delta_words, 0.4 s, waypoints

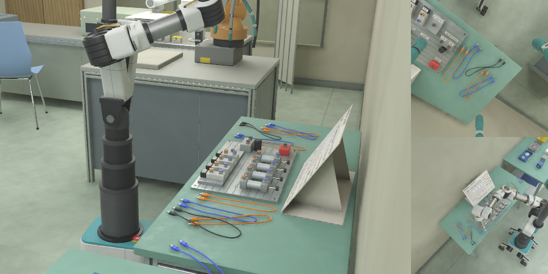R 123 335 2068, 0 100 0, 19 0 98, 175, tips 0 -96 200, 83 48 200, -83 48 200. Base. Camera 787, 1 36 93, 100 -3 0

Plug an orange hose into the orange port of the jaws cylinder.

R left 5 down 7 near 27 cw 1 close 12t500510500i491495500m509495500 B500500500
